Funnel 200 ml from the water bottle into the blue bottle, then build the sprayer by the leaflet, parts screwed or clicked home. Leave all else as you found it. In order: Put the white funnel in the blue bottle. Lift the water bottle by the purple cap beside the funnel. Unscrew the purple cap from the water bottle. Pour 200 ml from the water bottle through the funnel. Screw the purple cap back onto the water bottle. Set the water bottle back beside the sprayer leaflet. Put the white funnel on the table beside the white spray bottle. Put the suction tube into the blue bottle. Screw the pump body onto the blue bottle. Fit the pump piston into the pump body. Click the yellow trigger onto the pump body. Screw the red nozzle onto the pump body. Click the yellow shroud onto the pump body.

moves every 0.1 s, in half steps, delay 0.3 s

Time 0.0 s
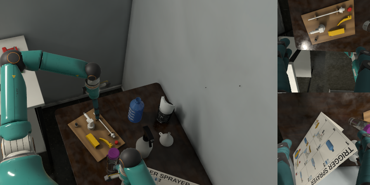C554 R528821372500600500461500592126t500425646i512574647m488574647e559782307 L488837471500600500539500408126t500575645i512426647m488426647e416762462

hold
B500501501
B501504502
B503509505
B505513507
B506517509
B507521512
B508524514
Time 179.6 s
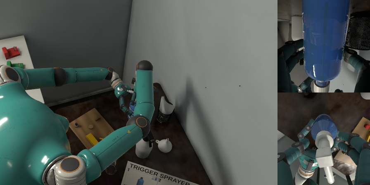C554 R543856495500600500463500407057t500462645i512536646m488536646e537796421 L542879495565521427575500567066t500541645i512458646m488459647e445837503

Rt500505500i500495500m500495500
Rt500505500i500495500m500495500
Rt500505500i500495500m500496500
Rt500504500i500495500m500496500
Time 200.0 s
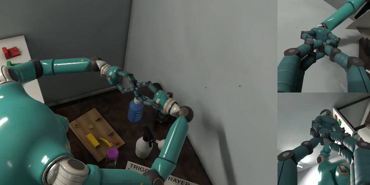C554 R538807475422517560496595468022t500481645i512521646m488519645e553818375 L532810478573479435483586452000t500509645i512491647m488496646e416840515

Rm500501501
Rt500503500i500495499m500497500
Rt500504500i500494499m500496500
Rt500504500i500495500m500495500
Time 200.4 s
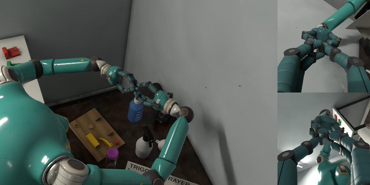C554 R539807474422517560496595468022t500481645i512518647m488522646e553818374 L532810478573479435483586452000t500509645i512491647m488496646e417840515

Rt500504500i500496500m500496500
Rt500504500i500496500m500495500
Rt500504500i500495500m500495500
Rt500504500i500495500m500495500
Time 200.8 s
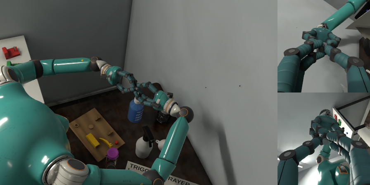C554 R539807474422517560496595468014t500485645i512513647m488518647e553818374 L532810478573479435483586452000t500509645i512491647m488496646e417840515

Rt500504500i500495500m500494499
Rt500504500i500496500m500493499
Rt500499500m500493499
Rt500501499i500498499m500499499
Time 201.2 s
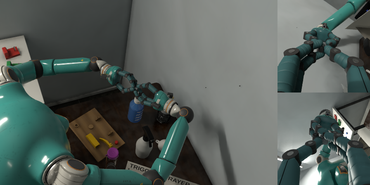C554 R539807474422517560497595468005t500489645i512508647m488516647e553818374 L532810478573479435483586452000t500508644i512490647m488495646e416840515

Rt500505498i500495498m500498499
Rt500509496i500494497m500496498
Ri500493497m500495498
Rt500507497m500494498
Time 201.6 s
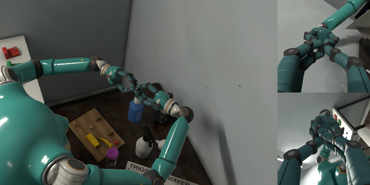C554 R539807474422517560496595468003t500490645i512507647m488512647e553818374 L532810478573479435483586452000t500508645i512490647m488495646e416840515

Rt500504498i500495498m500495498
Rt500501499i500498499m500498499
Rt500499500i500501500m500501500
Rt500498500i500503500m500502500
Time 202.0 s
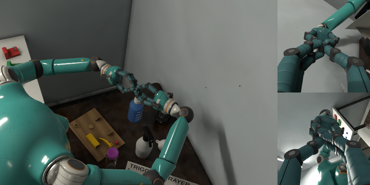C554 R539807474422517560496595468000t500492645i512506647m488513647e553818374 L532810478573479435483586452000t500508645i512490647m488494646e416840515

Rt500497500i500504500m500504500
Rt500496500i500505500m500505500
Rt500492501i500512500m500507500
Ri500512500m500503500
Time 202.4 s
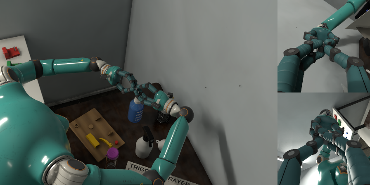C554 R539807474422517560496595468004t500490645i512508647m488514647e553818374 L532810478573479435483586452000t500508645i512490647m488495646e416840515

Ri500506500
Rt500498500i500501500m500499500
hold
Ri500499500
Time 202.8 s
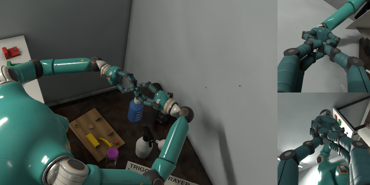C554 R539807474422517560496595468019t500483646i512519647m488519647e553818374 L532810478573479435483586452000t500508645i512490647m488495646e416840515

R502500500
hold
R500498500
Rt500504500i500496500m500496500
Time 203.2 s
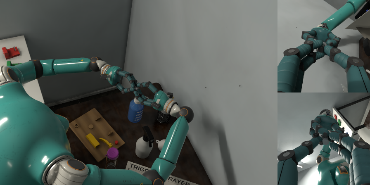C554 R539807474422517560496595468020t500481645i512518647m488518647e553818374 L532810478573479435483586452000t500508645i512490647m488495646e417840515

Rt500505500i500495500m500495500
Rt500505500i500495500m500495500
Rt500505500i500495500m500495500
Rt500505500i500495500m500495500
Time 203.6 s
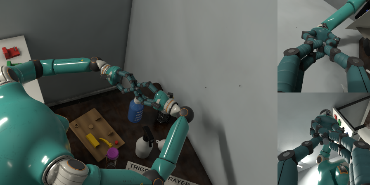C554 R539807474422517560496595468016t500483645i512516647m488517647e553818375 L532810478573479435483586452000t500508645i512490647m488495646e417840515

Rt500505500i500495500m500494500
Rt500505500i500495500m500500499
Rt500500499i500494500
Rt500503498i500498498m500495498
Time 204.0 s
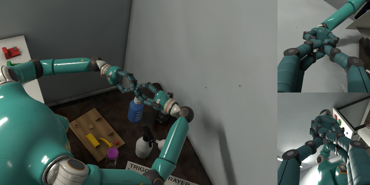C554 R539807474422517560496595468005t500489646i512511647m488512647e553818375 L532810478573479435483586452000t500508645i512490647m488495646e417840515

Rt500506497i500496497m500491497
R500500500t500506498i500498498m500492498
hold
Ri500497498
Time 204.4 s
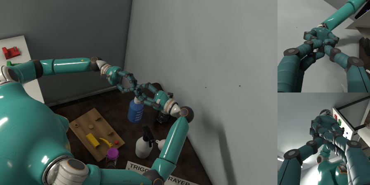C554 R539807474422517560496595468002t500491645i512508647m488512647e553818375 L532810478573479435483586452000t500508645i512490647m488495646e417840515

hold
Ri500496498
Rt500505498
Lt500501500i500500499m500498500
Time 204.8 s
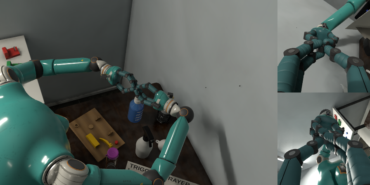C554 R539807474422517560496595468001t500492645i512508646m488511647e553818375 L532810478573479435483586452000t500508645i512490647m488495646e417840515

Rt500506498 Lt500508501i500494500m500490501
Lt500513501i500489500m500485501
Li500490500m500485500
Rt500504498 Lt500507500i500491500m500486501
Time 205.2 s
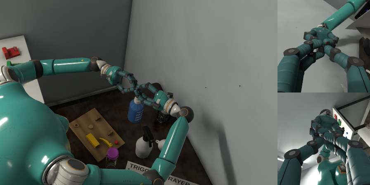C554 R539807474422517560496595468001t500492645i512508646m488511647e553818375 L532810478573479435483586452000t500509645i512489646m488494646e417840515

Ri500498500 Li500494500m500490500
Ri500499500m500499500 Li500499500m500498500
Rt500502499m500499500 L497504505499500502500t500505500i500497500m500497500
Ri500498500 L500500500500500500500t500507500i500495500m500496500
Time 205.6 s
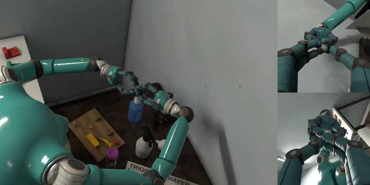C554 R539807474422517560496595468000t500495644i512506645m488506645e553818374 L532810478573479435483586452027t500522646i512478647m488478646e416840515

hold
Rm500498499
hold
Lt500501500
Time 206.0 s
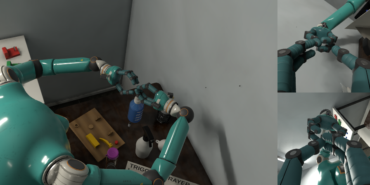C554 R539807474422517560496595468000t500495644i512505645m488506645e553818374 L532810478573479435483586452037t500527646i512474647m488474646e416840515

Rt500503499i500498499
Rt500504498m500497499
Ri500497498
hold
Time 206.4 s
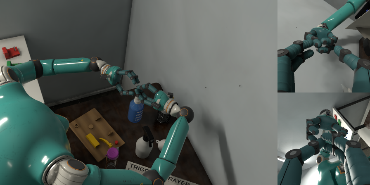C554 R539807474422517560496595468000t500495644i512505646m488505645e553818374 L532810478573479435483586452041t500529646i512472647m488472646e416840515

hold
Ri500498499
Lt500501500i500498500m500498500
R510498491t500501500i500500499m500500499 L490504511t500502500m500497500
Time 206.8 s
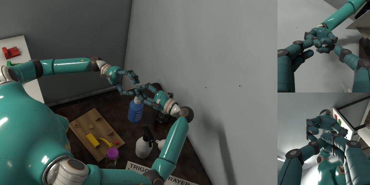C554 R539807474422517560496595468000t500496643i512504645m488505645e553818374 L532810478573479435483586452041t500530646i512472647m488472646e416840515

R526494480499500496500t500498501i500502501m500501501 L475508524499500502500i500498500
R528494479494498481500t500487502i500512502m500511502 L473518533487498515500m500499500
R518494488485496462500t500487502i500510502 L482530539474496531500t500501500i500499500m500499500
R501502496476494448500t500489501i500510501m500510501 L493546543464494539500t500501500i500499500
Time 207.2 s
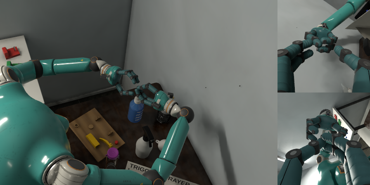C554 R540807473422518560497595468000t500495644i512505645m488505645e554817373 L531811480573479435483586452044t500531646i512470647m488470646e414840515

R487510499471492435500i500504500m500504500 L498560544459492544500
R479518499465490430500t500493500i500508500m500508500 L497572540459492544500
R473522498463488431500t500494500i500507500m500507500 L494576536460492540500t500501500i500499500e476500502
R468528495462488433500 L494580534461492536500e480498501
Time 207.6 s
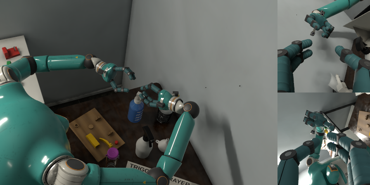C554 R543807470430549552526586456017t500482646i512516647m488516647e558802375 L528819489580485442466568435046t500532646i512469647m488469646e406837519

R462532495460486433500t500499500i500501500m500501500 L493580532459492534500e484484510
R459534493458484434500t500499500i500501500m500502500 L491578533458492532500e490478517
R455538494458484436500i500501500m500501500e472436581 L491580531456494533500e495480515
R470524495471490453500e474444557 L493554522469496524500e500486510
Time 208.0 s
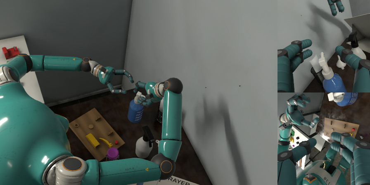C554 R537814469463589527567545441030t500476646i512523647m488523647e558787385 L527836497586493450455532417047t500533646i512469647m488469646e401835520

R489506496e487470524 L498518509e501492504
hold
L501500498
R500500502500498500500
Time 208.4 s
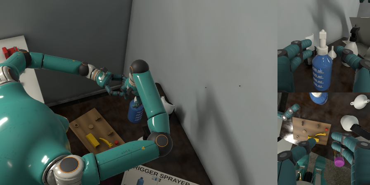C554 R531820467500600500581500442031t500475646i512523647m488523647e554776397 L525850503589498455455500411047t500533646i512468647m488469646e401832522

R499500502
Rt500499500i500501500m500501500
Rt500490503i500510503m500510503
Rt500475505i500526504m500526504
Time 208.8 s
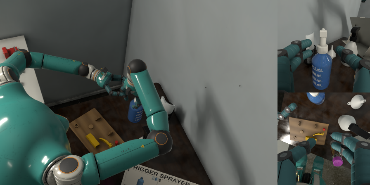C554 R531821467500600500582500442031t500475646i512524647m488523647e554776397 L525850502589499455455500411047t500533646i512468647m488469646e401832522

Rt500461502i500541501m500541501
Rt500459496i500539497m500539497
Rt500474495
Rt500488496
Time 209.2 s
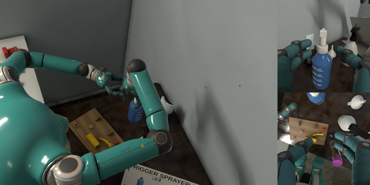C554 R531821467500600500582500442066t500458650i512541651m488541651e554776397 L525850502589499455455500411047t500533646i512468647m488469646e401832522

Rm500504498
hold
R497502497498496500500t500505500i500496500m500496500
R491510486492480502500m500495500e500494500
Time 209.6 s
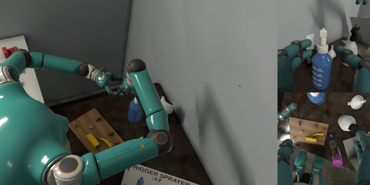C554 R531821467500600500582500442126t500426646i512573647m488573647e554776397 L525850502589499455455501411047t500533646i512468647m488469646e401832522

R484516475486466503500t500510500i500491499m500490500e498486500
R481518472485460506500t500510499i500490499m500489499e499490502
R481518472485460506500t500509499i500490499m500489499e497492505
R481522470484460504500t500507500i500489500m500489500e497498507
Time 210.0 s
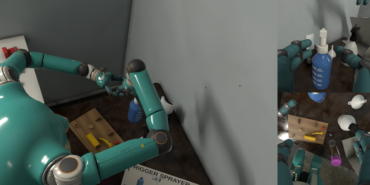C554 R529822465499600496587499451121t500431646i512569647m488568647e554775397 L525850502589499455455500411047t500533646i512468647m488469646e401832522

R481522472484462504500t500506500i500488500m500488500e497494505
R483532471484466504500t500506500i500488500m500487499e497504505
R485536473488470503500t500507500i500488496m500488495
R489546472491476504500t500507500i500488491m500487488
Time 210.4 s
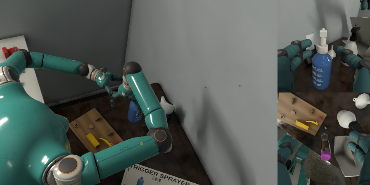C554 R525826458499599484598498480096t500442646i512555647m488554647e553774398 L525850502589499455455501411047t500533646i512468647m488469646e401832522

R491558471493480504500t500508500i500487485m500488486
R496568474494486501500t500509496i500489488m500489490
R498578476t500510492i500490493m500491495
R500586475500498500500t500510489i500497498m500498499
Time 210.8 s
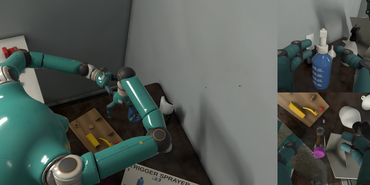C554 R522836452500597476600500501070t500450646i512538640m488536638e553779398 L525850502589499455455500411047t500533646i512468647m488469646e401832522

R500590475t500512487i500494499m500495499
R502590475500500500500t500510492
R502592475t500507496i500495500m500495500e503544485
R503592477t500505499i500496500m500496500e501542485
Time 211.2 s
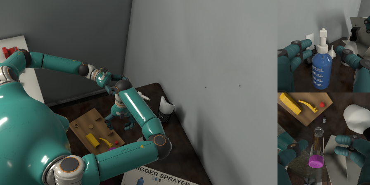C554 R522853446501597474600500506047t500464636i512528631m488527631e555790394 L525850502589499455455500411047t500533646i512468647m488469646e401832522

R503578479t500505500i500497500m500497500
R501542487t500505500i500500499m500500499
Rt500505499i500499499m500499499
R500500500t500503500i500499500m500499500
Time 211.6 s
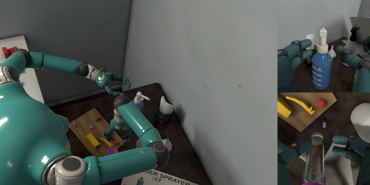C554 R522873441501596473600500506032t500473629i512522631m488522631e555799391 L525850502589499455455500411047t500533646i512468647m488469646e401832522

Rt500500499m500498500
R499500502500508498500t500499500i500501501m500500501
R490498509497530495500t500500501i500500501
R482496512492552492500t500501500
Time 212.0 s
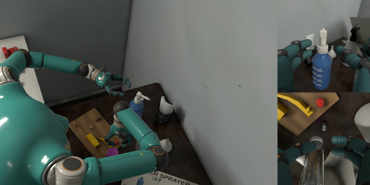C554 R522877440501597474600500506025t500478629i512521630m488521630e554800391 L525850502589499455455501411047t500533646i512468647m488469646e401832522

R478496513491560490500t500501500i500499500
R480496513492554492500
R489498507495530495500
hold
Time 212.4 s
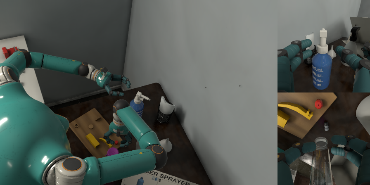C554 R520876441498595470598495479026t500478629i512521631m488521631e553802395 L525850502589499455455501411047t500533646i512468647m488469646e401832522

hold
hold
Rt500497504i500503503m500503503
Rt500485512i500517512m500516512
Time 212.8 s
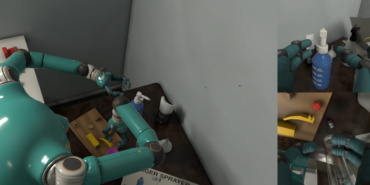C554 R518876443495595468592491461025t500479629i512521631m488521631e552803396 L525850502589499455455501411047t500533646i512468647m488469646e401832522

Rt500465517i500536517m500536517
Rt500454511i500546511m500545511
Rt500463504i500531504m500532504
Rt500481498
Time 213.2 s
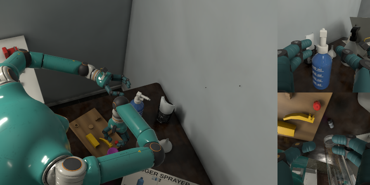C554 R518876443495595468592491461045t500469638i512531640m488531640e552803396 L525850502589499455455501411047t500533646i512468647m488469646e401832522

Rt500493498i500508498m500508498
Ri500505499
Rm500503499
Re503478505
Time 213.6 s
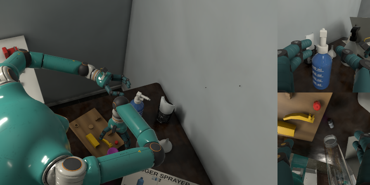C554 R518876443495595468592491461126t500427646i512569648m488570648e552803396 L525850502589499455455501411047t500533646i512468647m488469646e401832522

Re503458514
R500498500e502452516
Re500452516
Re497458515
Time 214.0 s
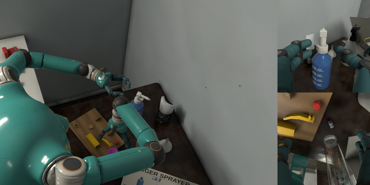C554 R518876443495595468592491461126t500425645i512574647m488574646e552798397 L525850502589499455455500411047t500533646i512468647m488469646e401832522

hold
hold
hold
hold
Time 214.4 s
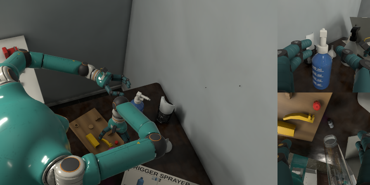C554 R518876443496595468592491461126t500425645i512574647m488574646e552790401 L525850502589499455455501411047t500533646i512468647m488469646e401832522

Rt500501500i500499500m500499500
R503502497t500510500i500491500m500494500
R509506494t500513500i500488500m500491500
R509508494t500511500i500489500m500488500
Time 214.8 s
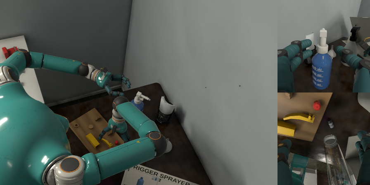C554 R518876443495595468592491461126t500425645i512574647m488574646e552791400 L525850502589499455455500411047t500533646i512468647m488469646e401832522

R509508494t500508500i500490500m500488500
R509510494t500506500i500489500m500488500
R508514492t500505500i500489500m500488500
R508518490t500506500i500490500m500488500
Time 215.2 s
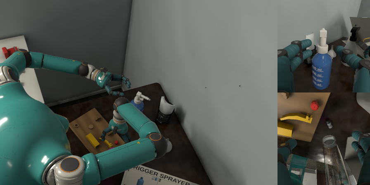C554 R519877442495595468592491461106t500438646i512561647m488562647e552791399 L525850502589499455455501411047t500533646i512468647m488469646e401832522

R507522488t500507500i500489500m500488500
R507528486t500508500i500489500m500488500
R507532486t500508500i500489500m500488500
R507536486t500509500i500488500m500488500
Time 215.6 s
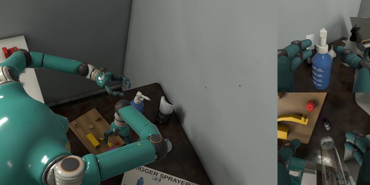C554 R521880440495595468592491461085t500445646i512548647m488547647e553793397 L525850502589499455455501411047t500533646i512468647m488469646e401832522

R505534486t500509500i500488500m500488500e501512496
R502522491t500508500i500487500m500488500
R501506498502500500500t500511500i500487500m500488500
Rt500512500i500494500m500495500
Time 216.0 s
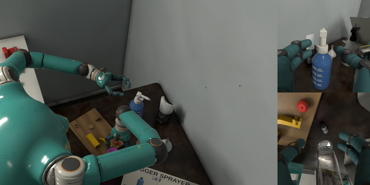C554 R522888436495595468592491461061t500456646i512534647m488533647e553797396 L525850502589499455455501411047t500533646i512468647m488469646e401832522

Rt500512500i500495500m500496500
Rt500513500
Rt500503499i500495499m500496499
Rt500505498i500494498m500494498
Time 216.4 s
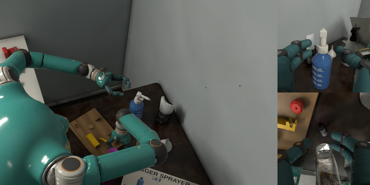C554 R523889436495595469592491461036t500469646i512522647m488522647e553797395 L525850502589499455455501411047t500533646i512468647m488469646e401832522

R500502500t500502500i500499500m500499500
R499510496500502500500t500506499i500498499m500499499
R498520492500504500500t500501501i500502501m500502501
R498522490500506500500t500501500i500501500m500499500
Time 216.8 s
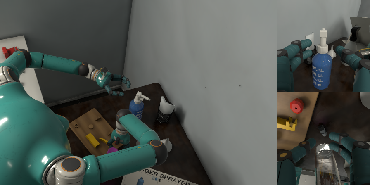C554 R523889436495595469592491461022t500477645i512516646m488517646e553797395 L525850502589499455455501411047t500533646i512468647m488469646e401832522

R498520490i500502501m500501501
R499512494500502500500t500501500i500501500
Ri500501500
hold
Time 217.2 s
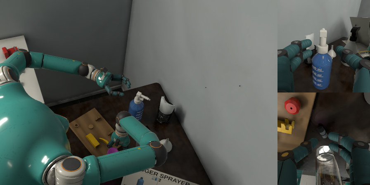C554 R522893434494595469590491458021t500480645i512517646m488517646e553800394 L525850502589499455455500411047t500533646i512468647m488469646e401832522

hold
R500502500
R500504500
R500506500
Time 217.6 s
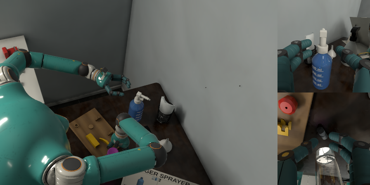C554 R522894433494595469590491458021t500480645i512518647m488518647e553800394 L525850502589499455455501411047t500533646i512468647m488469646e401832522

R500506500
R500506500
R500506500
R500500500
